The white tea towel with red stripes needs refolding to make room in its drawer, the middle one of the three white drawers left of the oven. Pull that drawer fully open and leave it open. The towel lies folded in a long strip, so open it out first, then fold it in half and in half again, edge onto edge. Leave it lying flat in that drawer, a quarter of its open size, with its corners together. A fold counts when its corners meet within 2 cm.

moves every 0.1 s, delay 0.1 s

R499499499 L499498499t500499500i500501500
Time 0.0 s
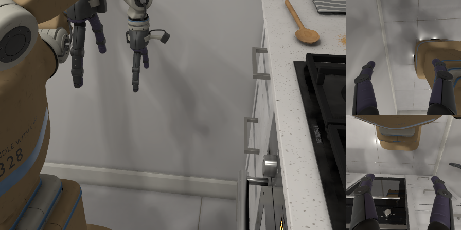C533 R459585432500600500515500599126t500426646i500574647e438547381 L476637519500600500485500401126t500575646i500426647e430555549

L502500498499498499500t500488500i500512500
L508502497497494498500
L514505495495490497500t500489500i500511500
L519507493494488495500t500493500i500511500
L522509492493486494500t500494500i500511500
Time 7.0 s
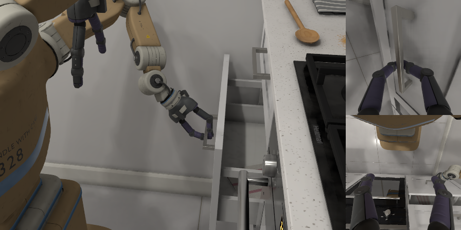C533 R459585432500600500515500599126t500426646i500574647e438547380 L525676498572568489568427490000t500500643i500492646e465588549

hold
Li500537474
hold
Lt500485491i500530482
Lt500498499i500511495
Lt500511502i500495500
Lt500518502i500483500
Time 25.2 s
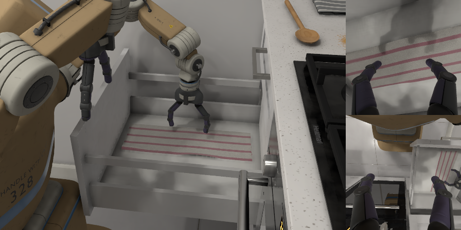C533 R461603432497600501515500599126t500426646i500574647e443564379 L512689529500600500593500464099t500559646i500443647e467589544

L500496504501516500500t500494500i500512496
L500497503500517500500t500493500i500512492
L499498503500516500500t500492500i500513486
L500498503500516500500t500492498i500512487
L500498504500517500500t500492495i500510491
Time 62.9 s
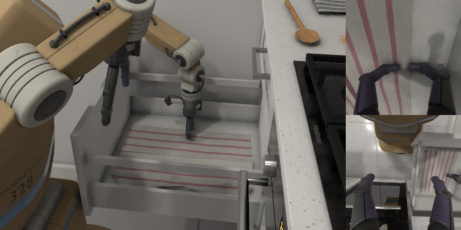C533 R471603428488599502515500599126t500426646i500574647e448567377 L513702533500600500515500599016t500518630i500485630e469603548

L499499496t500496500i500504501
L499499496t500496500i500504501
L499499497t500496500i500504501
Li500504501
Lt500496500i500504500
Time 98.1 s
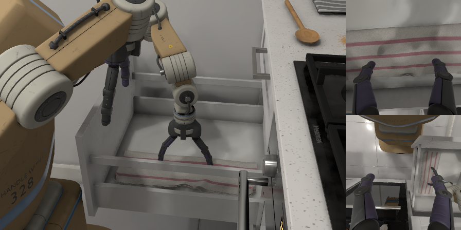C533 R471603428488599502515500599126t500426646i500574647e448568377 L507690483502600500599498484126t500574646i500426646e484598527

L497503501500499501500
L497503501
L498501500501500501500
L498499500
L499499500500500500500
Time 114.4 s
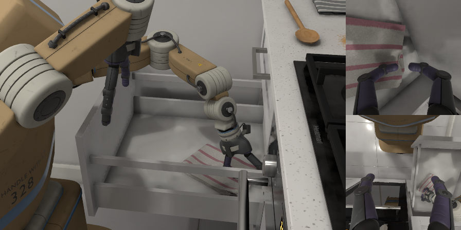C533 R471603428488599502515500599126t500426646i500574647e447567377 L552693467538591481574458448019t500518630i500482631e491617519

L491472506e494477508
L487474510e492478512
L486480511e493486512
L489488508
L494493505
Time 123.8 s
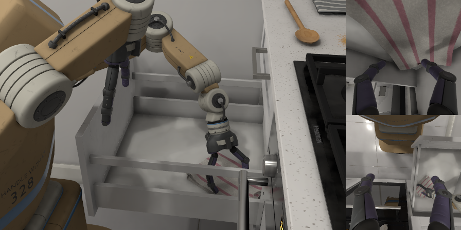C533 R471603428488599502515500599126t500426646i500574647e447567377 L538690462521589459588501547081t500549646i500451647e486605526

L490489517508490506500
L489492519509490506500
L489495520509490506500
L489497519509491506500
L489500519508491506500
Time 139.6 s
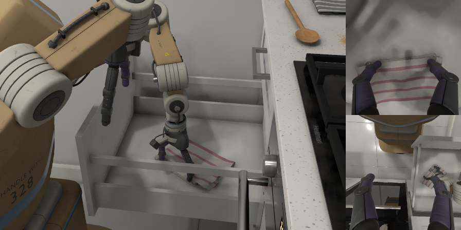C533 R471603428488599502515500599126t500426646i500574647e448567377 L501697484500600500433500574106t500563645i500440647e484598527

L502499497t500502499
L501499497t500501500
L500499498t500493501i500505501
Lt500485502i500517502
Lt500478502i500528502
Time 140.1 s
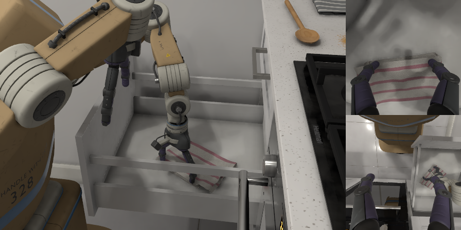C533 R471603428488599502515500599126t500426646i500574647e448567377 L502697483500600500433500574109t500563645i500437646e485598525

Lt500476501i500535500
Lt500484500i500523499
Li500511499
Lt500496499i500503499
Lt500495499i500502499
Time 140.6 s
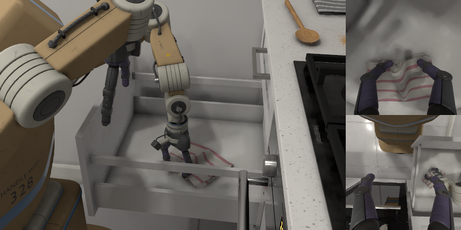C533 R471603428488599502515500599126t500426646i500574647e448567377 L502696482500600500433500574054t500539646i500468646e485598525

L499497499t500495497
L499492499t500498498i500498500
L499485500t500502499i500494501
L499479500t500504499i500493500
L500477501500503500500t500519502i500479500
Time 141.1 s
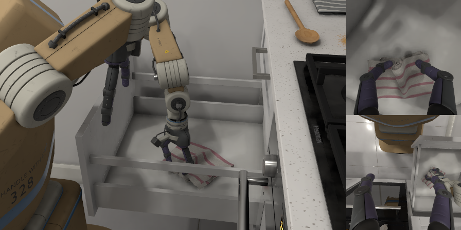C533 R471603428488599502515500599126t500426646i500574647e448567377 L502693483500600500433500574053t500536644i500467646e484596526

L500479502500506500500t500519502i500476500
L499487502500505500500t500517502
L499495501t500509500
hold
hold
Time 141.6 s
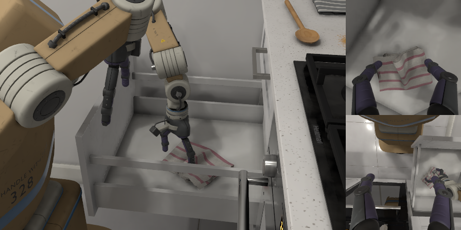C533 R471603428488599502515500599126t500426646i500574647e448567377 L502686483500600500438500578098t500557646i500442646e481592527

Lt500501500
hold
L499498500500502500500
L499498502500505500500
L499498505500509500500
L500498507500514500500
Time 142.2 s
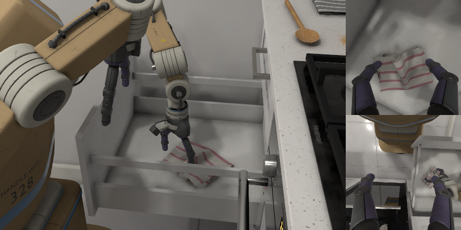C533 R471603428488599502515500599126t500426646i500574647e448567377 L502686484500600500440500580100t500559646i500442646e481592528

L500497508500516500500
L500497509500517499500
L500498509500517499500
L500498509501517500500
L500498509501517500500
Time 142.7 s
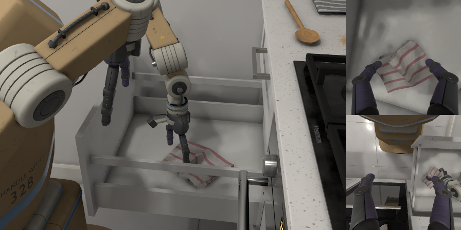C533 R471603428488599502515500599126t500426646i500574647e448567377 L502686488500600499466501594100t500559646i500442646e478591531

L500497508500517500500
L499497509500517500500
L499498509501517500500
L500498508501517500500
L500497509500517500500e498505505
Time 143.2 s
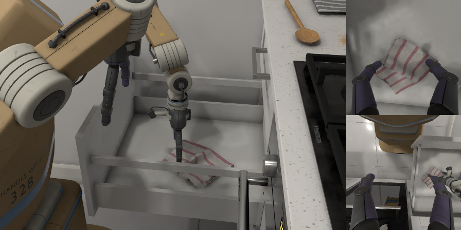C533 R471603428488599502515500599126t500426646i500574647e448567377 L502685493500600500498500600100t500559646i500442646e476590534

L500497509500517500500
L500499509500517499500
L500500509500517499500
L501504509501517500500
L502509508501515500500
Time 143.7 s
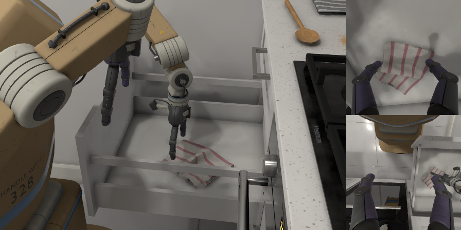C533 R471603428488599502515500599126t500426646i500574647e448567377 L503685499500600499530501595100t500559646i500442646e474591538

L502515505500510500500
L503517503500505500500
L502514502500503500500
L501509501
hold
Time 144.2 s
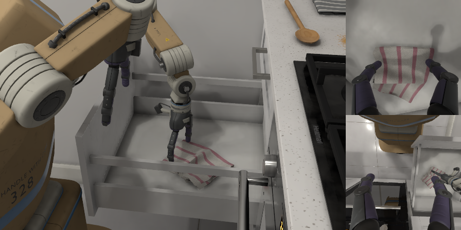C533 R471603428488599502515500599126t500426646i500574647e448567377 L505693501499600500546501589100t500559646i500442646e475595538

L499499500501500499500
hold
hold
L499499499
L499502499
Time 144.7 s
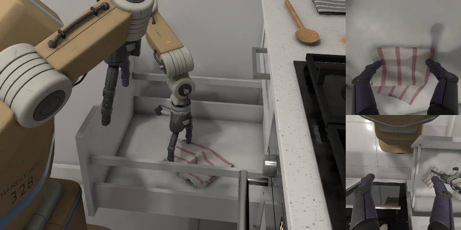C533 R471603428488599502515500599126t500426646i500574647e448567377 L505694502500600500546500589100t500559646i500442646e476595538

L500503500
L500502500
L499502499
L499502499
L499502500
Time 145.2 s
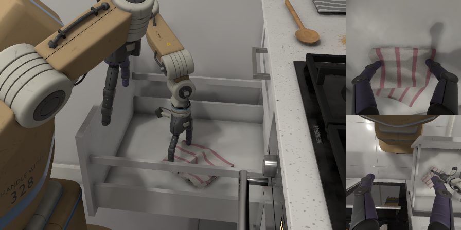C533 R471603428488599502515500599126t500426646i500574647e448567377 L505696502500600500546500589100t500559646i500442646e477596537

L499502500
L499498499
Li500500501
hold
hold
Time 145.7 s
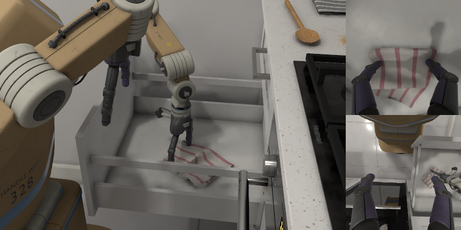C533 R471603428488599502515500599126t500426646i500574647e448567377 L505697501500600500546500589101t500559646i500442646e477597537

hold
hold
L499499502500502500500
L498499504500504500500
L497499507500507500500
L496499510501510500500
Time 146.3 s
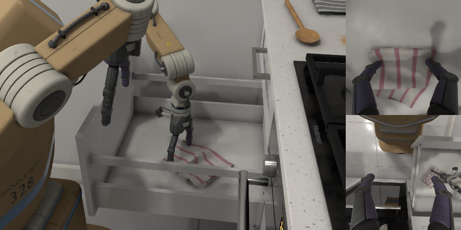C533 R471603428488599502515500599126t500426646i500574647e448567377 L505697502500600500549501587101t500559646i500441647e476597538

L496499512501511499500
L497499513500511499500
L498500512500512500500
L498499512501512500500
L499499512501511500500i500502500
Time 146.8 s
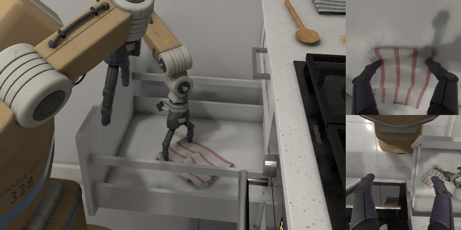C533 R471603428488599502515500599126t500426646i500574647e448567377 L503697508500600499565501576102t500559646i500440647e472597543

L499500512501511500500
L499499510501510499500i500503500
L499499509501509499500i500503501
L500500508500508500500i500503501
L500499506500506500500
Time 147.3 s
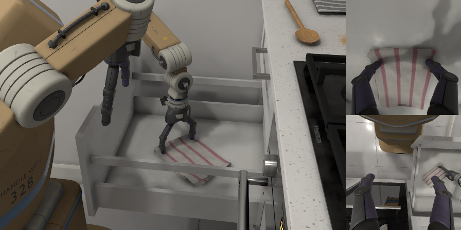C533 R471603428488599502515500599126t500426646i500574647e448567377 L503697514500600500579500561101t500559646i500441646e469597546

L500499504501503499500t500501501
L500499502501501499500i500503501
hold
L499500500
L499500499i500504501
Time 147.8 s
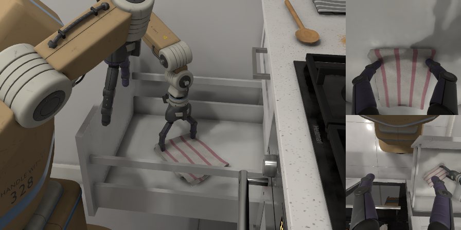C533 R471603428488599502515500599126t500426646i500574647e448567377 L503697516500600500582500557102t500559647i500441647e468597547

L498500501t500500499
L497500504
L495500507
L494500508i500503500
L494500507
L495499506i500503500
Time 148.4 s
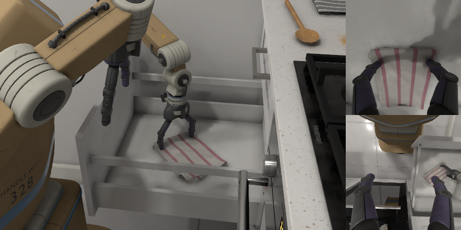C533 R471603428488599502515500599126t500426646i500574647e448567377 L502697519500600499582501557101t500559646i500442647e466598549

L496496505
L498490502
L500483499
L501478497i500498500
L501482496
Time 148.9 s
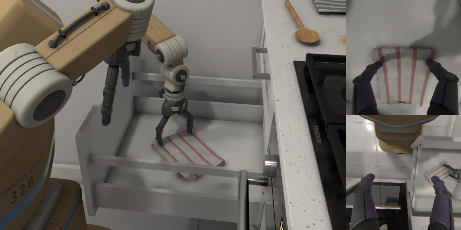C533 R471603428488599502515500599126t500426646i500574647e448567377 L500693521500600500582500557098t500559646i500444647e463597551

hold
hold
L499498500i500499500
hold
L500498498500498500500t500487500i500511500
L503499494500494500500
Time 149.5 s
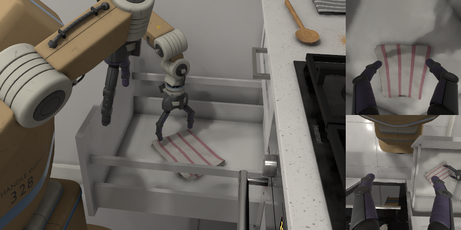C533 R471603428488599502515500599126t500426646i500574647e448567377 L501689520500600500582500557100t500559646i500442647e463594550

L505499490500489500500i500511500
L507498488500485500500t500495500i500511494
L509498486500482500500t500497500i500512490
L509499485501481500500t500496498i500514485
L509499485501482499500t500494493i500511488
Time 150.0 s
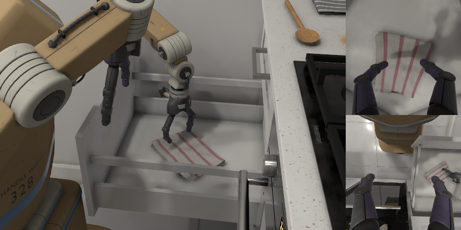C533 R471603428488599502515500599126t500426646i500574647e448567377 L504689515500600500568500574069t500546646i500460642e467593545

L508498485500482499500t500492490i500510493
L508498486500481500500t500488486i500503497
L508498486500481500500t500490490i500504499
L508499485500482499500t500493494i500503500
L509499485500482499500t500495498
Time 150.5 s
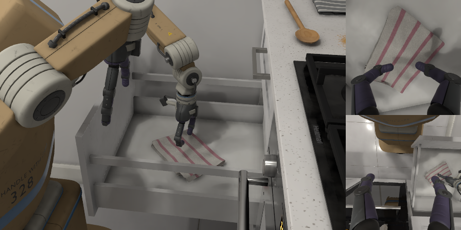C533 R471603428488599502515500599126t500426646i500574647e448567377 L509689507500600501538499592042t500532632i500472630e474592538

L509498485500482500500t500496500
L509498486500482500500t500502504i500507498e512506487
L509499485500482499500t500506502i500501500
L508499485500481499500t500498499i500499500
L508498485500482500500
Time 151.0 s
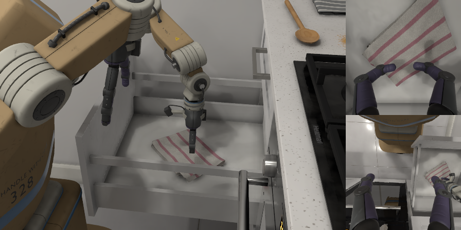C533 R471603428488599502515500599126t500426646i500574647e447567377 L515689499500600501505499600035t500530633i500478630e479594532

L509498486500482500500
L509499486500482499500
L508499485500482499500
L508500485500481500500
L509503485500482500500e512518488
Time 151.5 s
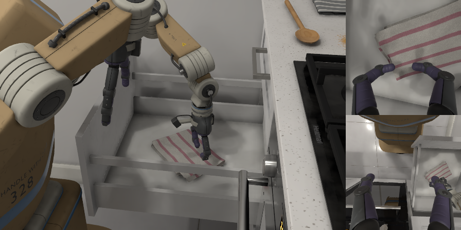C533 R471603428488599502515500599126t500426646i500574647e447567377 L520690492500600502471498596034t500526630i500475630e484595524

L509508486500485499500e512528492
L506513490500489499500e511532495
L504514492501493500500e509533494
L502509495500496500500e506525496
L500507497500498500500e503518498
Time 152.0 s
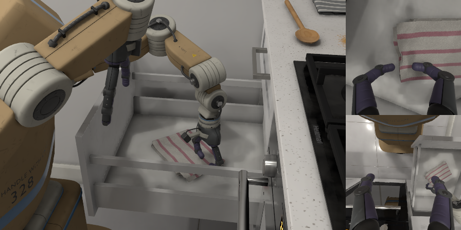C533 R471602428488599502515500599126t500426646i500574647e447567377 L524695485499600502448498585034t500526630i500475630e489607520

L500501499
hold
hold
L499502500
L499505500
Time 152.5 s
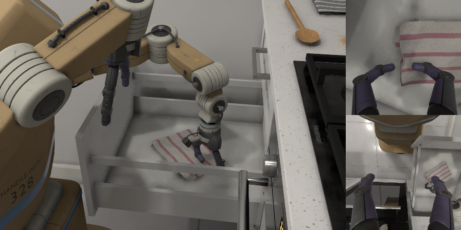C533 R471603428488599502515500599126t500426646i500574647e447567377 L524697485499600502446498584034t500526630i500475630e490612520

L499506499
L499506499
hold
hold
hold
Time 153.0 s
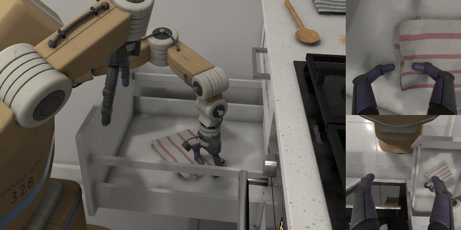C533 R471603428488599502515500599126t500426646i500574647e447567377 L524701485499600502446498584034t500525630i500475630e490613519

L499498501t500495500i500505500
L498499501
L497499501
L497498502t500498500i500505500
L498498502t500498500i500505500e500495499
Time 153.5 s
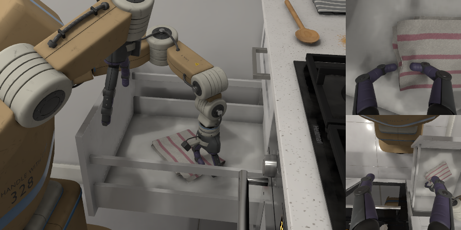C533 R471603428488599502515500599126t500426646i500574647e447567377 L524701485499600502446498584024t500521630i500480630e490613520

L498498502t500498500i500505500e501495498
L498498502t500497500i500505500e500496499
L498498502t500497500i500505500e500496499
L498498501t500496500i500505500e499496499
L498498501t500496500i500505500e500496498
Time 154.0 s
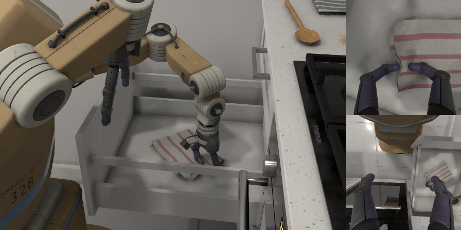C533 R471603428488599502515500599126t500426646i500574647e447567377 L523701486499600502446498584014t500517630i500487630e490610521

L498498502t500496500i500505500e500497499
L497499502t500496500i500505500e500497499
Lt500496500i500505500e499498499
Lt500496500i500505500
Lt500496500i500506500
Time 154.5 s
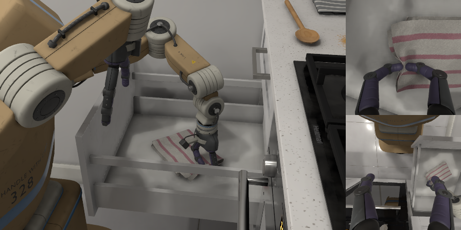C533 R471603428488599502515500599126t500426646i500574647e447567377 L523701487499600502446498584003t500512630i500492631e489608521

L499499500t500495500i500502499
Lt500499499i500504497
Lt500497497i500508495
Lt500496496i500511493
Lt500495497i500511494
L499498500
L498494501499500499500
L498489502498500498500
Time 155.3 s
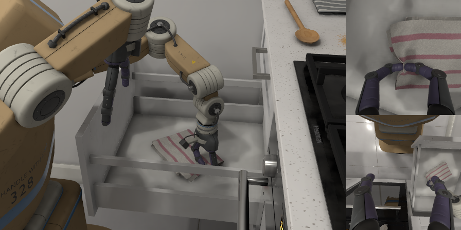C533 R471603428488599502515500599126t500426646i500574647e447567377 L523701487499600502446498584000t500510629i500493631e489608521

L496482503497500498500e493486510
L495476505496500498500e490485515
L494470508496500497500
L492467510495500497500
L489466513496500498500e481482520
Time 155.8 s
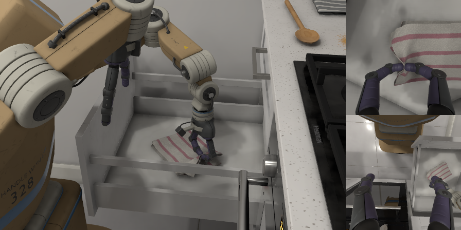C533 R471603428488599502515500599126t500426646i500574647e447567377 L521691490504600496446506584000t500510629i500493631e484602530

L487465517498500499500e479479518
L485467519e479479515
L483469522e477478513
L482471525501500501500e476478511
L481475526502500502500e476481511
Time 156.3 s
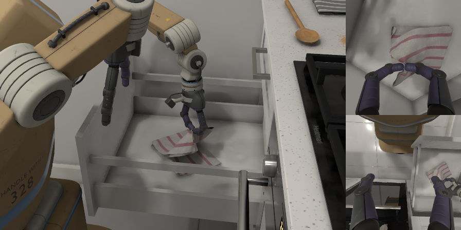C533 R471603428488599502515500599126t500426646i500574647e447567377 L514673499506599492447510584000t500510629i500493631e471590541

L484481521e482485506
L489487515502500501500e488488502
L494493507e496493498
hold
hold
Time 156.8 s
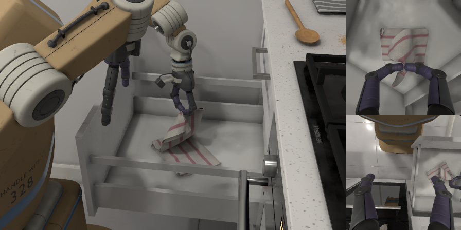C533 R471603428488599502515500599126t500426646i500574647e447567377 L507665509505600494447508584000t500510629i500493631e461583545

hold
hold
L499498500
hold
hold
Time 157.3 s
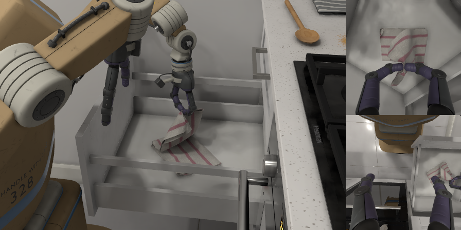C533 R471603428488599502515500599126t500426646i500574647e447567377 L507665509504600494447507584000t500510629i500493631e461583545

L499498499
hold
hold
hold
hold
L494499507502500501500e498498500
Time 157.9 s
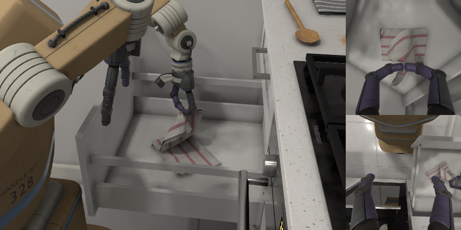C533 R471603428488599502515500599126t500426646i500574647e447567377 L507665509504600494447507584000t500510629i500493631e461583545

L488501516503500502500e493495501
L482504524504500503500e488493504
L478506531506500503500e486493504
L477510532506500503500e487496505
L477514531506500504500
